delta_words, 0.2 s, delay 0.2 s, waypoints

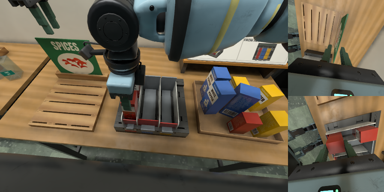R -44 291 200, -1 100 0, 9 0 100, 48. L -295 191 406, 0 100 0, 8 0 100, 28. Base. Camera 1280, 0 81 58, 100 0 0

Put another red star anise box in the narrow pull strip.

R down 10 tipright 1 close 6 L right 1 up 1 near 1 tipaway 0 B500500500
